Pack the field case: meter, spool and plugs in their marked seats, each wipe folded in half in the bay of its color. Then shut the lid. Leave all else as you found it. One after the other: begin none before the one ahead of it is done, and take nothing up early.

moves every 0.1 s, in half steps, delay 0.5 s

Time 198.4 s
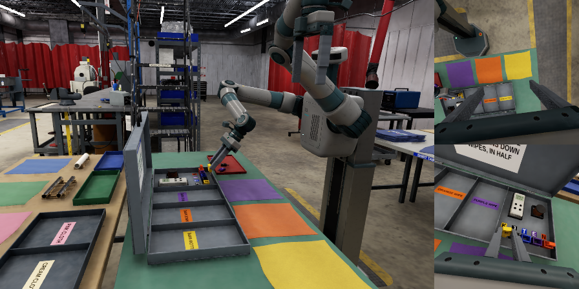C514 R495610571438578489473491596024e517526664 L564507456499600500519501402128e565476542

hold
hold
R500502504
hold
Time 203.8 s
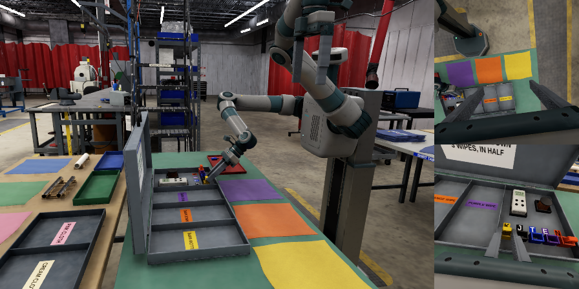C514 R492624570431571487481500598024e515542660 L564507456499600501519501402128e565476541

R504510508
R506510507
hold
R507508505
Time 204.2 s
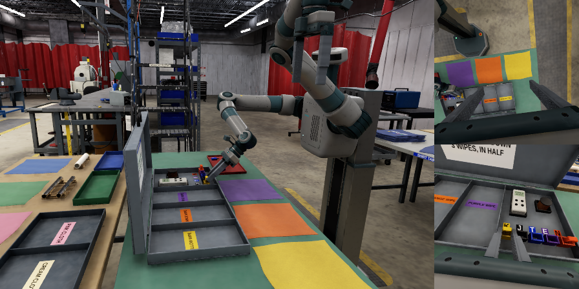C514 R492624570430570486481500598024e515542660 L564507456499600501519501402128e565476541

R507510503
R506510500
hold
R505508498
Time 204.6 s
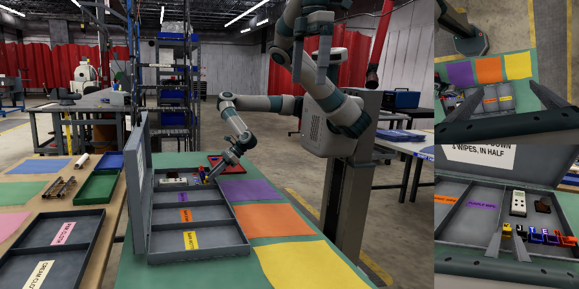C514 R492624570430570486481500598024e515542660 L564507456499600501519501402128e565476541

hold
R504510495
R501508496
hold
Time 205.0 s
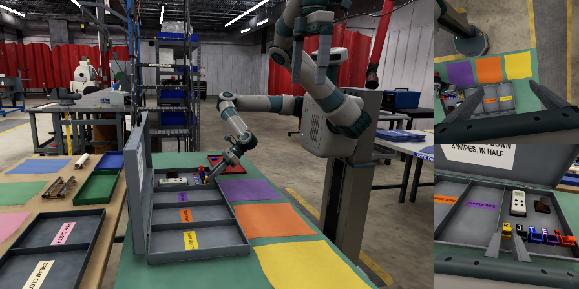C514 R492624570430570487482500598024e515542660 L564507456499600500519501402128e565476542

R498508499
R496508499
hold
R494508500
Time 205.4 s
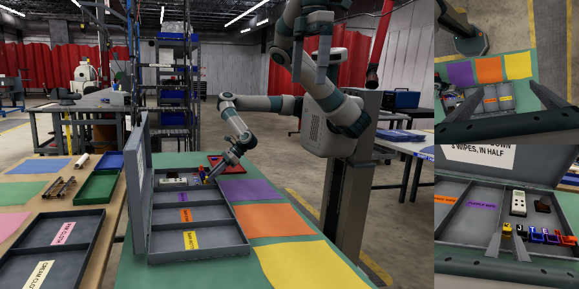C514 R492624570430570487482500598024e515542659 L564507456499600500519501402128e565476541

R493508502
R490508503
R492506504
R495508507
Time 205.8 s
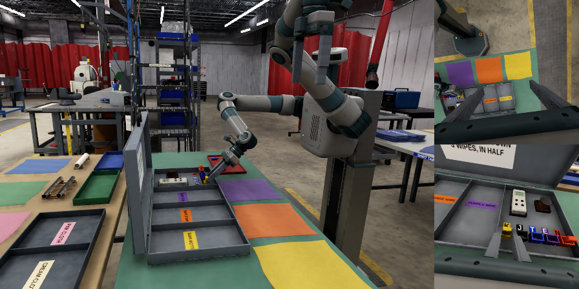C514 R492624570430571488482500598024e515542659 L564507456499600500519501402128e565476541

R495508509
R494508511
R496508511
R497508514
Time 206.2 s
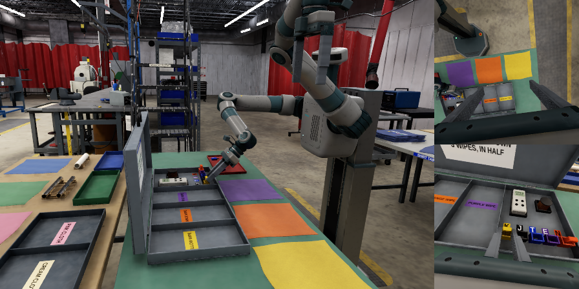C514 R491624570431571487482500598024e515542660 L564507456499600501519501402128e565476541

R498508516
R499508515
R501508513
R503510514
R505510515
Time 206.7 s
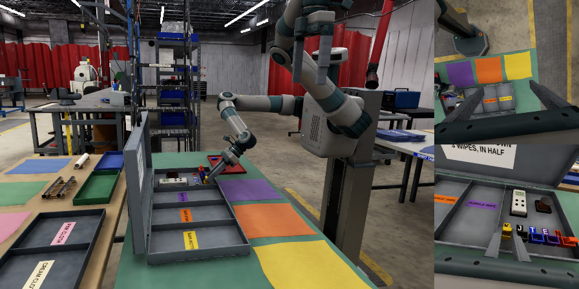C514 R491624570431571486481500598024e515543661 L564507456499600501519501402128e565476541

R507510515
R508510514
R505510510503500497500
R504510506503496497500
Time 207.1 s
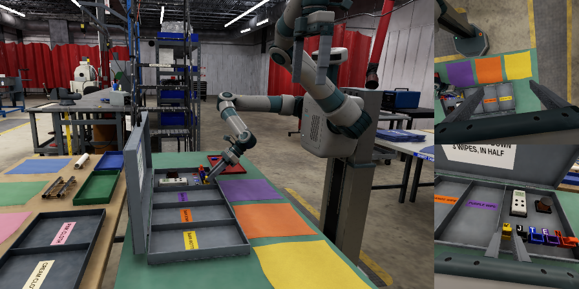C514 R491624570430570485480501598024e515543662 L564507456499600501519501402128e565476541

R501512503503494497500
R500510500503492497500
R498510499
R498510499
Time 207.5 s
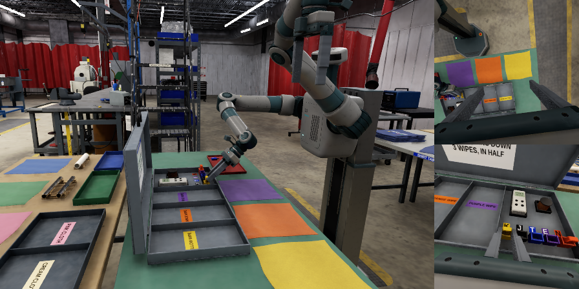C514 R492624570430570485480501598024e515543662 L564507456499600501519501402128e565476542

R496510499501500498500
R497510501500502500500
hold
R497508501500502500500
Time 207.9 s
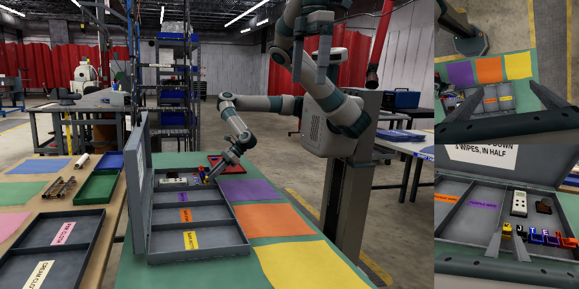C514 R492624570430570484478500598024e515543662 L564507457499600500519501402128e565476542

R500508500
R498508499
R499508497
hold
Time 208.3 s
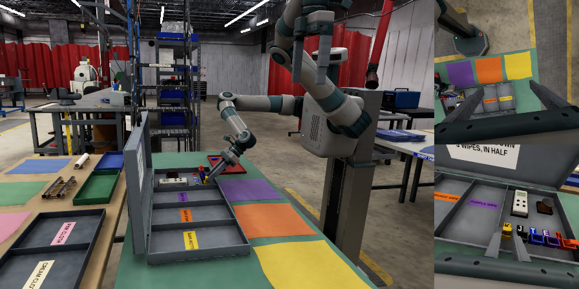C514 R492624570431571484477500597024e515543662 L564507456499600500519501402128e565476541

R498508495
hold
R496508492
R498508495
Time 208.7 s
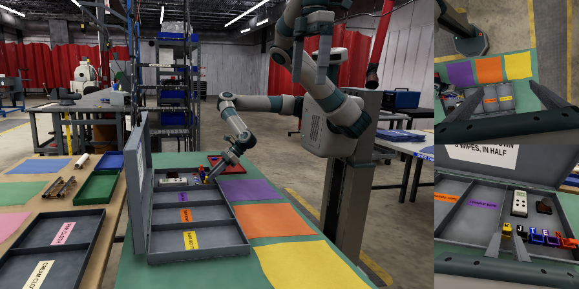C514 R492624570431571485478499598024e515543661 L564507456499600501519501402128e565476541

R498508499
R499508502500500500500
R500506504
R502504507500502500500
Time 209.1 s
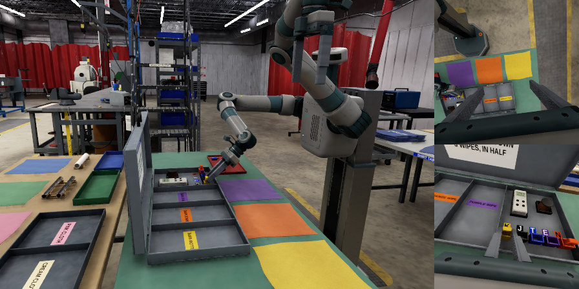C514 R492624570431571486479499598024e515543661 L564507456499600500519501402128e565476541

R503502510500504500500
R503500510500506500500
R503502510
R501506509
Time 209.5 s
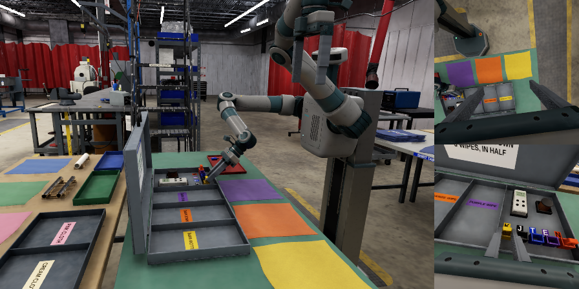C514 R492624570431571486479499598024e515543661 L564507456499600500519501402128e565476541

R501508509
R501510509
R502512507503498499500
R500512506
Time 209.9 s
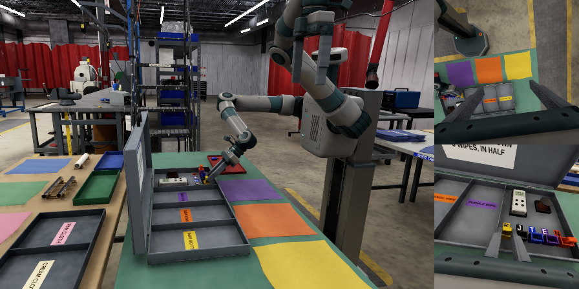C514 R492624570431571487481499598024e515543660 L564507456500600501519501402128e565476541

R499512508
R499512508503498499500
R499510508
R500510506
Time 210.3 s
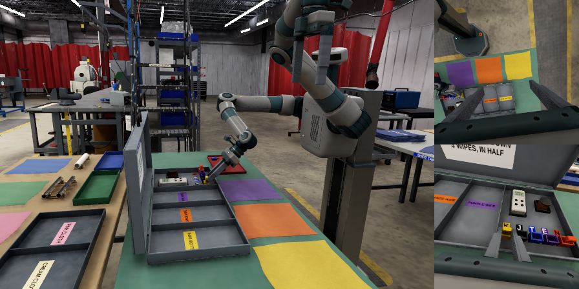C514 R492624570430570487482500598024e515543660 L564507456499600501519501402128e565476541

hold
R498510506
R495510507
hold
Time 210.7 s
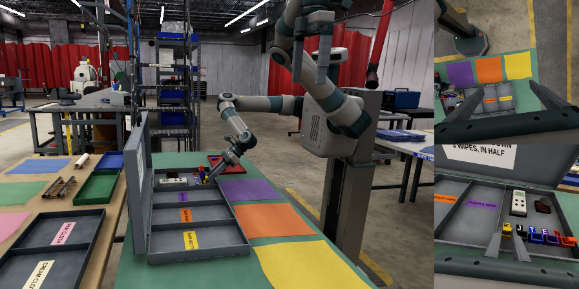C514 R492624570430570486480500598024e515543661 L564507456499600501519501402128e565476541

R494510504501500498500
R492510505
R489508507
hold
R488510508
R488508508
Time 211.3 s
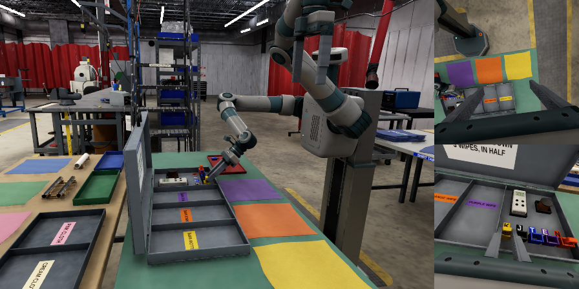C514 R492624570431571486480499598024e515543661 L564507456499600501519501402128e565476541

R486508510
R485508511
R484508513
R489508513
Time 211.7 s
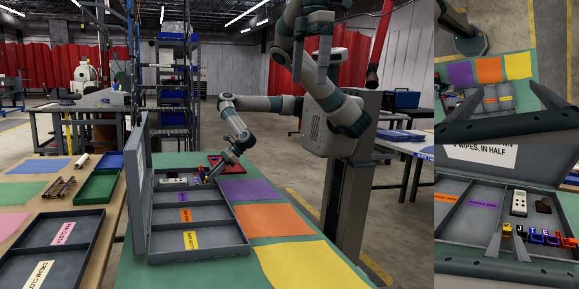C514 R492624570431571486479500598024e515543662 L564507456499600501519501402128e565476541

R491508512501500503500
R497508509
R498508510500500500500
R499508508
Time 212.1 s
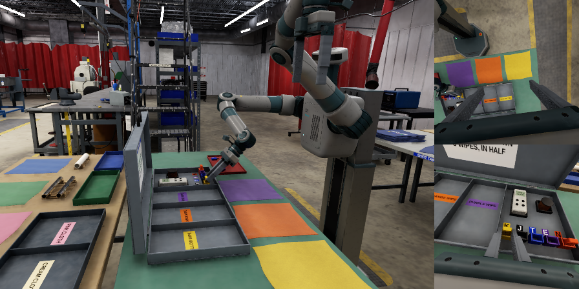C514 R491624570432572485479500598024e515543662 L565507456499600501519501402128e565476541

R500506506
R502504505501500498500
R503502503501498498500
hold
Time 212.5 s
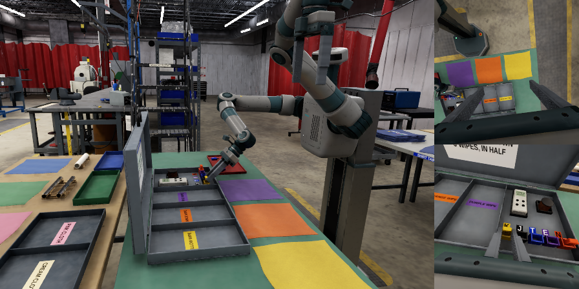C514 R491624570432571485479500598024e515543663 L564507456499600501519501402128e565476541

R502506501500498500500
R507506494500498500500
R507508494
R505508498501498498500
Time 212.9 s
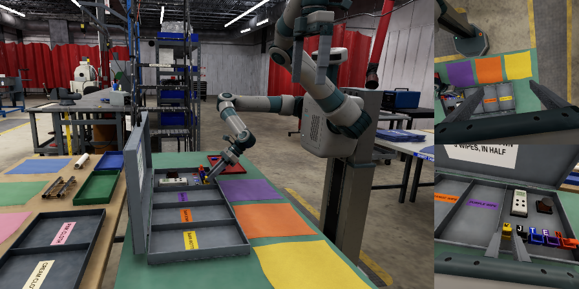C514 R491624570432572485478501598024e515544663 L564507456499600501519501402128e565476542

R503508499
R503508497
hold
R503508499
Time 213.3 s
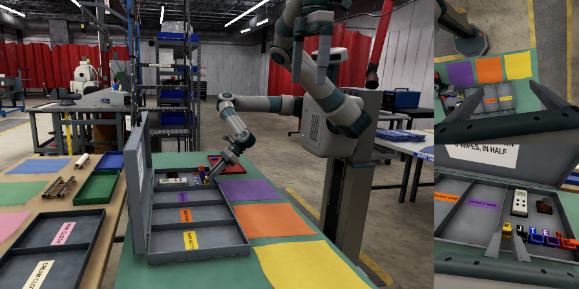C514 R492624570432572484477500597024e515544663 L564507456499600500519501402128e565476542

hold
R502508501
hold
R504508501
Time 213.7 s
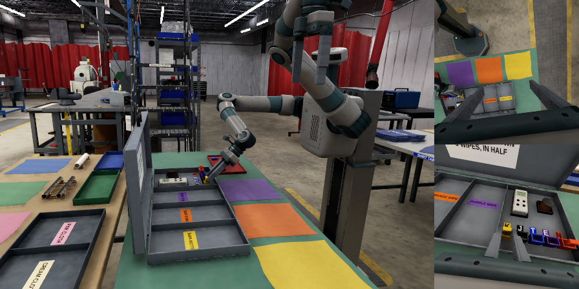C514 R492624570432572485477500597024e515544662 L564507456499600500519501402128e565476541

R505508504
R504508506
R507508505
R509508505
R511508506
hold
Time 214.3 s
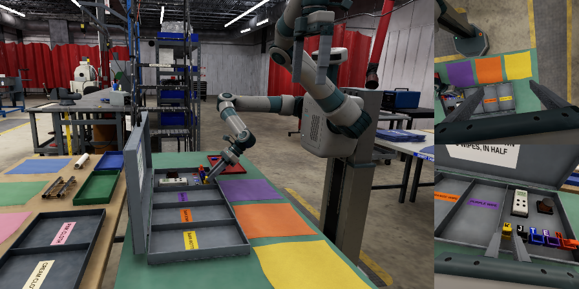C514 R492624570432572484477500597024e515544663 L564507456499600501519501402128e565476541

hold
R511510506501502496500
R512510507501504496500
R511508506
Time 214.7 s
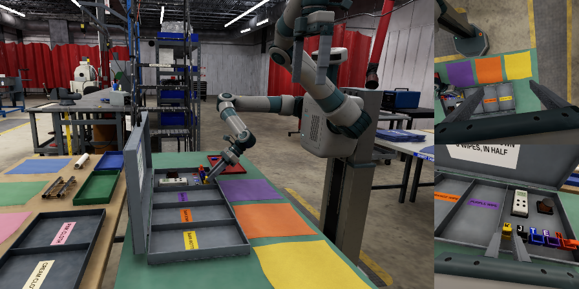C514 R492624570432571484477500597024e515544663 L564507456499600501519501402128e565476541

R507508505
R502510505
R499510504500500496500
R497508503500502496500
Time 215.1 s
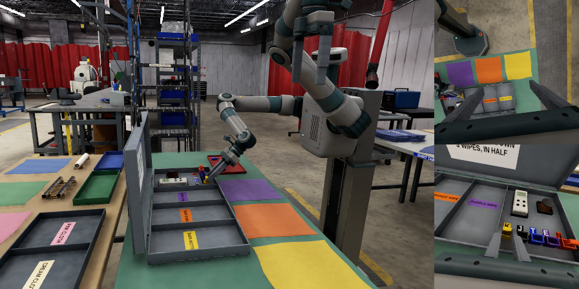C514 R492624570431571484477500597024e515544663 L564507456499600501519501402128e565476541

R495508502501504498500
R495510502
R495508502500502500500
R496510505500502500500
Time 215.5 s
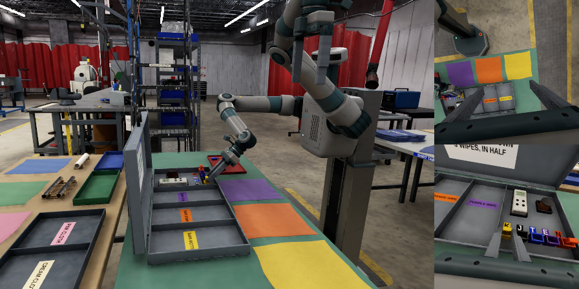C514 R492624570431571485479500598024e515544662 L564507456499600501519501402128e565476542

R496510505500500500500
R497508503500496500500
R497508501500492500500
R497508503
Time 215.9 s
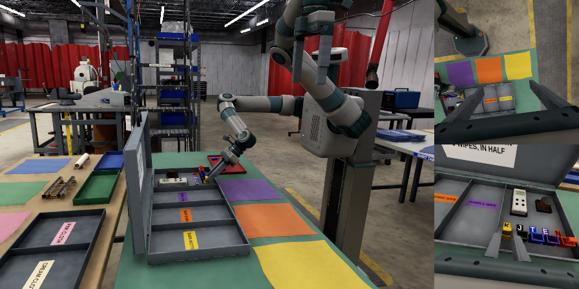C514 R492624570432572486480500598024e515544662 L564507456499600500519501402128e565476541

R496508505500500500500
R496508505500506500500
R497508503
R497508501500500500500
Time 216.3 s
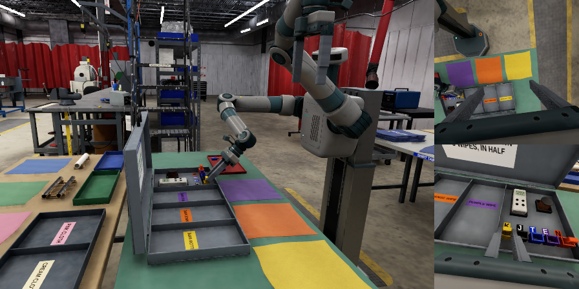C514 R492624570432572486480500598024e515545662 L564507456499600501519501402128e565476541

R497506503500494500500
hold
R498508506500498500500
R499508504500506500500
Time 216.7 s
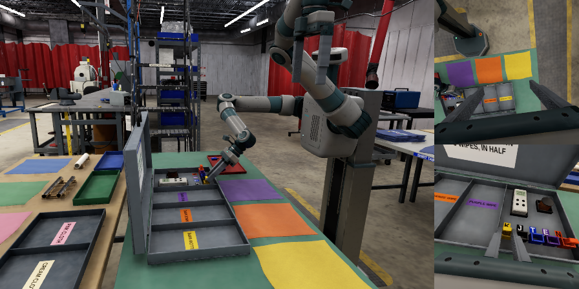C514 R492624570432572486480500598024e515545662 L564507456499600501519501402128e565476541

R498508506
R500508506500502500500
R500506504500494500500
R501508503
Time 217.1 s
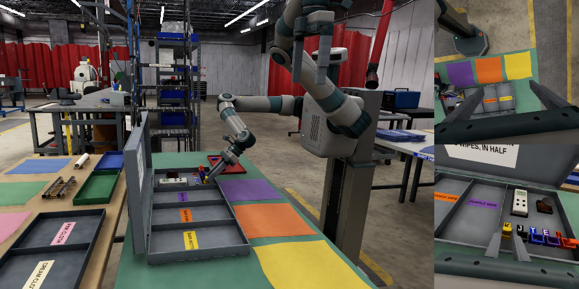C514 R492624570432572485478500598024e515545663 L564507456499600501519501402128e565476541

hold
R500508504500504500500
R500508504500506500500
R501508503
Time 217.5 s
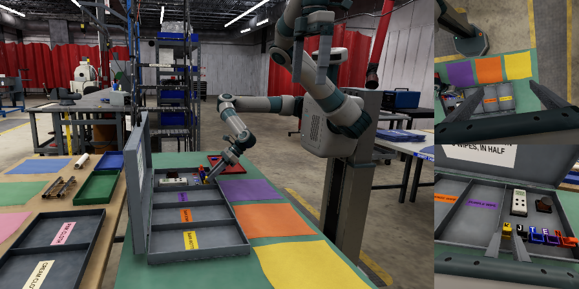C514 R492624570432572486480500598024e515545662 L564507456499600501519501402128e565476541

R502508501501498498500
R500508500501494498500
hold
hold
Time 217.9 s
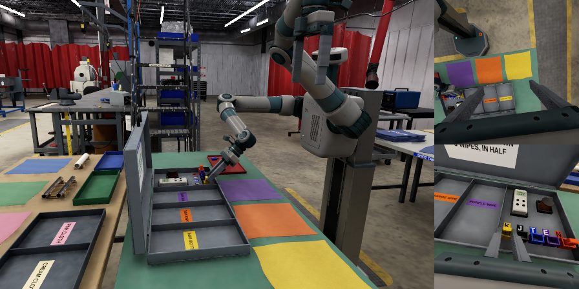C514 R492624570432572486479500598024e515545663 L564507456499600500519501402128e565476541

hold
R501504503500500500514
R501500503498502499508
hold
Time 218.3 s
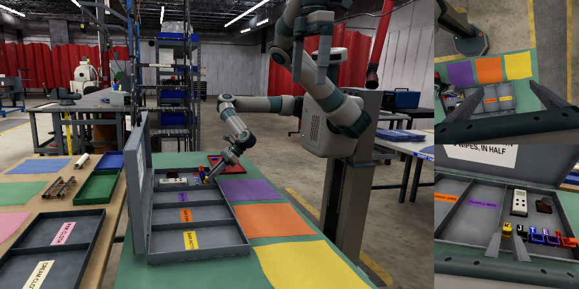C514 R492624570432572485479500598024e515545662 L564507456499600500519501402128e565476541

hold
hold
hold
hold
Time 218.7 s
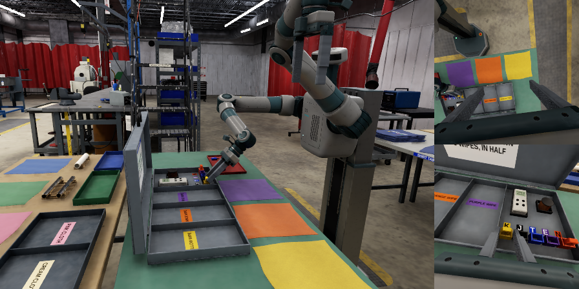C514 R492624570432572485479500598038e515545663 L564507456499600501519501402128e565476541

hold
hold
hold
hold
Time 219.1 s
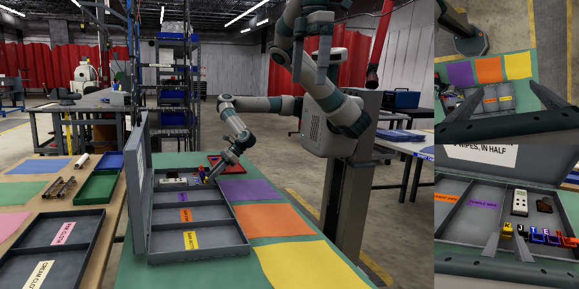C514 R492624569432572485479500598032e515545662 L564507456500600501519501402128e565476541

R505476504501500498500
R509452505501500496504
R516442508502500488500e507452458
R520456514503502480500
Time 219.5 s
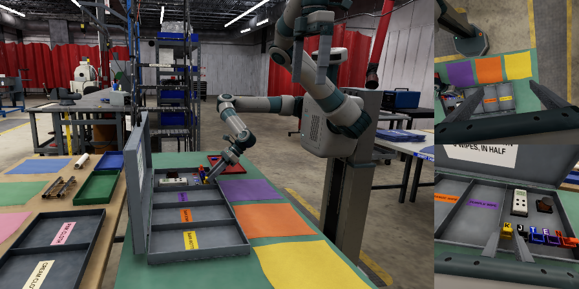C514 R492624570432572485479501598032e515545663 L564507456499600501519501402128e565476541

R521472523504504472500
R521488536504504465500
R518494549503504463500
R516498561504504461504
R512500571504504461500
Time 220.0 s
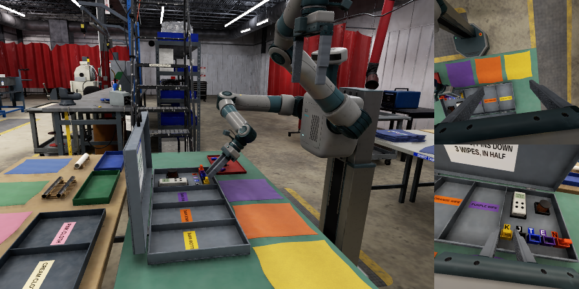C514 R493617570434574486479500598036e515540664 L564507456499600501519501402128e565476541

R512500577504504461500e501496515
R510500583504504461500e501496513
R508500586504504461500e501500513
R509500591506504462500e501502513
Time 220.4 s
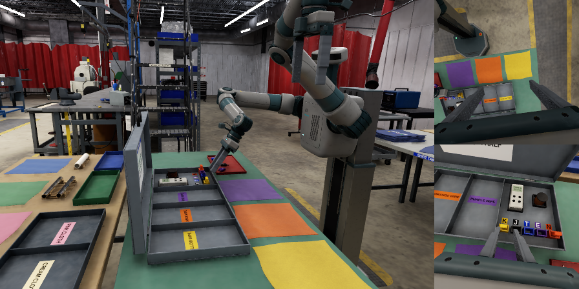C514 R497613575449586489482502598036e515536671 L564507456499600501519501402128e565476542

R509500595506504462504e501506513
R512500594504504461500e501508509
R514500593504504461497e500506504
R517502587504504461500
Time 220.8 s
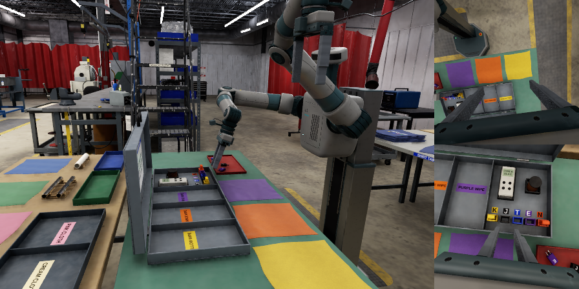C514 R499613587471595492485504599040e516536685 L564507456499600501519501402128e565476542

R518502584506504462500
R519506582506504460500
R521510582506504460500
R521514582504504461500
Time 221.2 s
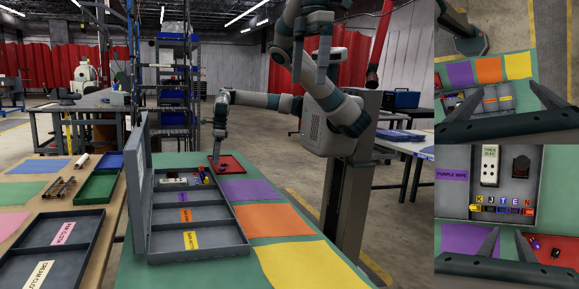C514 R501612603494600495488504599044e518538698 L564507456499600501519501402128e565476541

R520518584504504461500
R520518584506504462500
R520522584506504462500
R520524584506504462500
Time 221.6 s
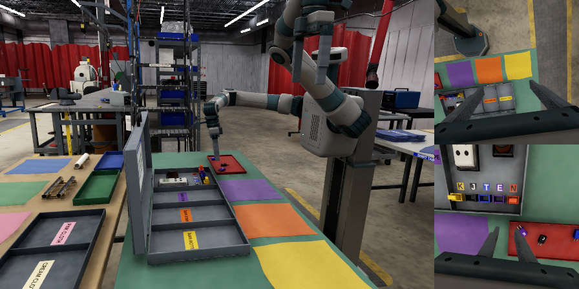C514 R504612618518598498492504600042e521541707 L564507456499600501519501402128e565476541

R519526586504504461500
R517524581504502465500
R514524571505502470500
R511520555505502476500
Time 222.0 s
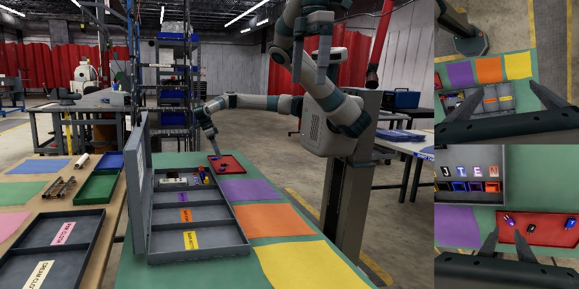C514 R508615634543590499496503600042e524548714 L564507456499600501519501402128e565476541

R509516540503502482500
R505508526502500490500
hold
hold
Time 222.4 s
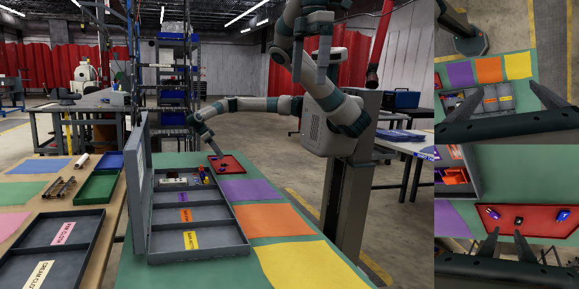C514 R511619647561579500498501600042e525553717 L564507456499600501519501402128e565476541

hold
hold
hold
R500504500
